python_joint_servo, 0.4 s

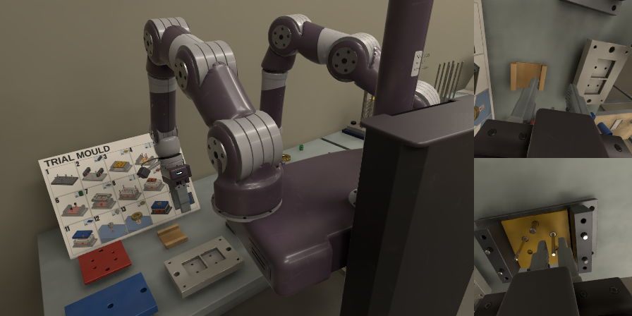R joints -27 52 10 111 0 7 18, 370 -29 81, -1 0 -100, 17 -99 0, 18. L joints 10 46 18 97 0 35 -91, 395 249 121, -26 -4 -96, -95 -15 26, 45. Torso joints 866. Base. Camera -378 387 644, 83 -34 -44, -40 -91 -5
right.servo_j([-0.478, 0.907, 0.179, 1.940, -0.008, 0.119, 0.316])
right.gripper.move(0.018)
left.servo_j([0.174, 0.797, 0.309, 1.685, -0.007, 0.616, -1.583])
left.gripper.move(0.045)
torso.move(0.866)
base.move(0.000, 0.000, 0.000)

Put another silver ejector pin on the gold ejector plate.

right.servo_j([-0.477, 0.903, 0.178, 1.942, -0.008, 0.121, 0.315])
left.servo_j([0.174, 0.796, 0.310, 1.686, -0.007, 0.615, -1.583])
